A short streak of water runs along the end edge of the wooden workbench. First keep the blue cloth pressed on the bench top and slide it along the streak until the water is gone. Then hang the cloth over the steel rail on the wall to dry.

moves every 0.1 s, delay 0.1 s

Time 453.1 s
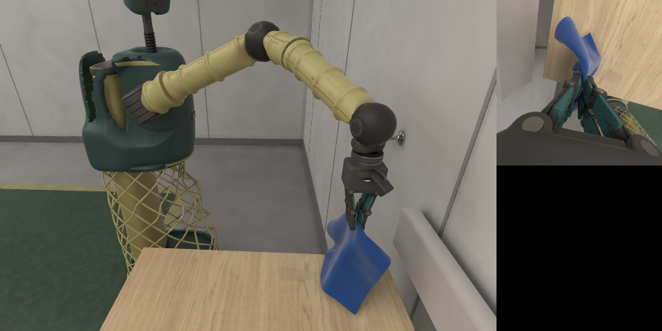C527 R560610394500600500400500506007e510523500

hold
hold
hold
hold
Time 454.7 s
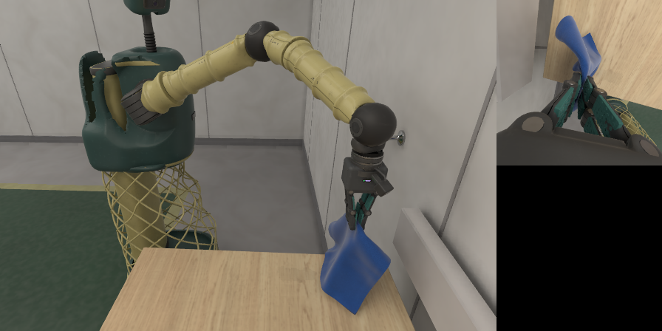C527 R560610394500600500400500506007e510523500

hold
hold
hold
hold
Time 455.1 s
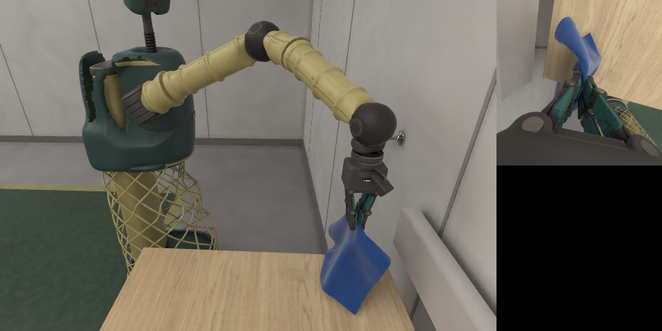C527 R560610394500600500400500506007e510523500

hold
hold
hold
hold
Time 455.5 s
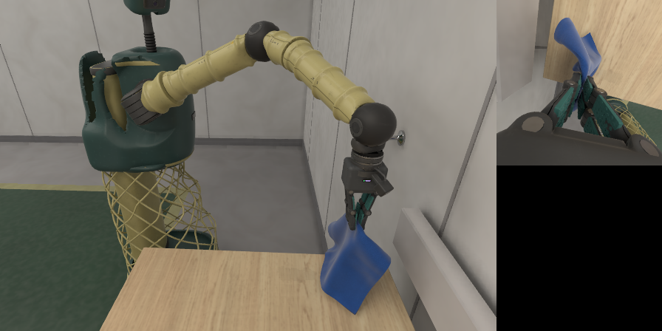C527 R560610394500600500400500506007e510523500

hold
hold
hold
hold
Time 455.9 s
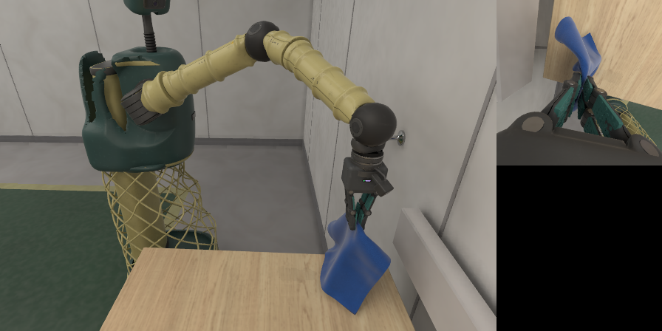C527 R560610394500600500400500506007e510523500

hold
hold
hold
hold
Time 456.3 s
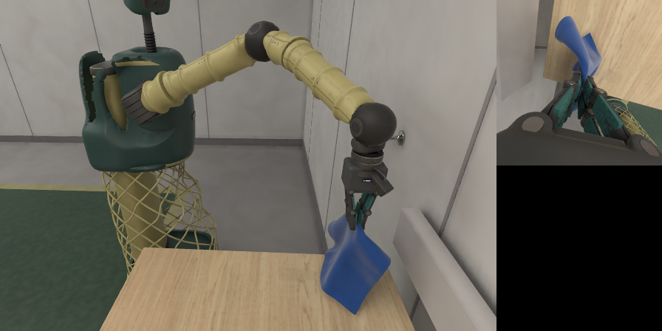C527 R560610394500600500400500506007e510523500

hold
hold
hold
hold
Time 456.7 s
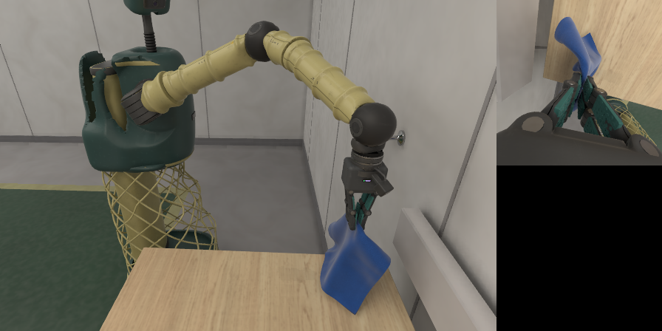C527 R560610394500600500400500506007e510523500

hold
hold
hold
hold
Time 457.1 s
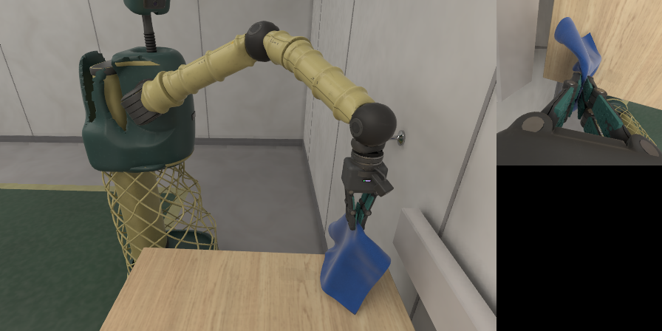C527 R560610394500600500400500506007e510523500

hold
hold
hold
hold
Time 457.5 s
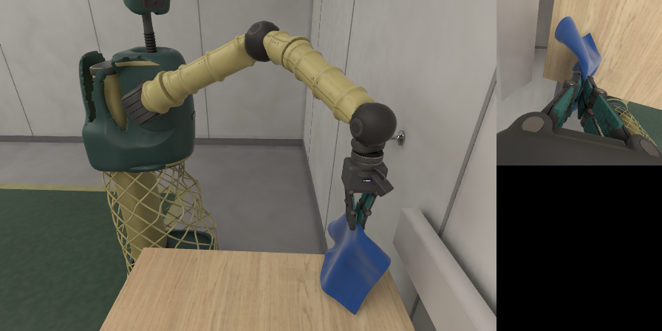C527 R560610394500600500400500506007e510523500

hold
hold
hold
hold
